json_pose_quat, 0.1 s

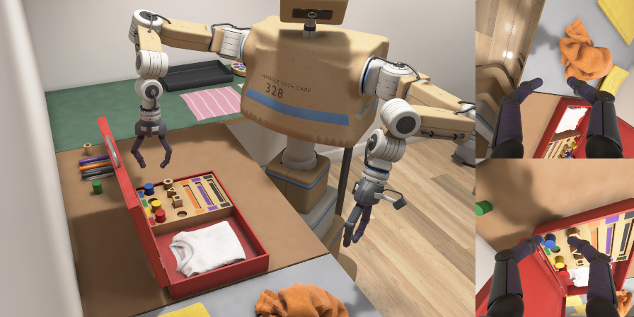R 448 -284 120, 13 7 -99, -58 81 -2, 42, tips 0 -30 147, 0 29 147. L 452 351 146, 43 -4 -90, 89 -10 44, 40, tips 0 28 146, 0 -28 147. Base. Camera 1283 555 905, -70 -45 -55, -54 84 1
{"right": {"position": [0.448, -0.284, 0.120], "rotation": [0.073, -0.306, 0.949, 0.012], "gripper": 0.042, "thumb": [0.000, -0.030, 0.147], "index": [0.000, 0.029, 0.147]}, "left": {"position": [0.452, 0.351, 0.146], "rotation": [0.163, 0.725, 0.651, 0.153], "gripper": 0.040, "thumb": [0.000, 0.028, 0.146], "index": [0.000, -0.028, 0.147]}, "base": [0.000, 0.000, 0.000]}

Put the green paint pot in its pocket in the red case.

{"right": {"position": [0.434, -0.313, 0.121], "rotation": [0.102, -0.239, 0.966, 0.008]}, "left": {"rotation": [0.162, 0.725, 0.651, 0.154], "thumb": [0.000, 0.029, 0.146]}}
